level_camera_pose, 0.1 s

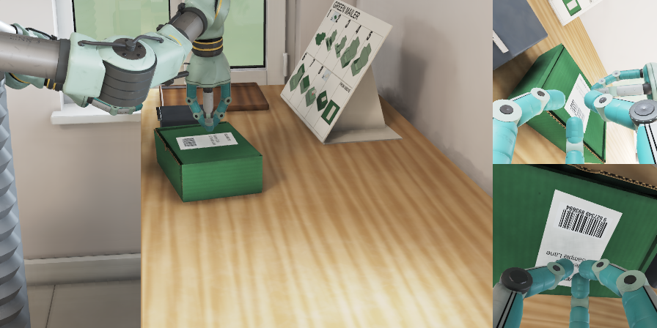R -74 461 1508, 0 99 17, -2 -17 99, 6, tips 0 -10 147, 8 9 148, -5 10 148. L -225 427 1567, 94 32 13, 32 -95 5, 23, tips 0 19 147, 17 -10 146, -17 -10 146. Base. Camera 1355, 0 34 94, 100 0 0
R481615627500599517498483599006t500500500i500500500m500500500 L444607642594532513532405505023t500500500i500500500m500500500 B500500500

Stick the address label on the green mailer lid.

R476616626500599517498483599004i498499499m502499499 Lt500499500m499500500
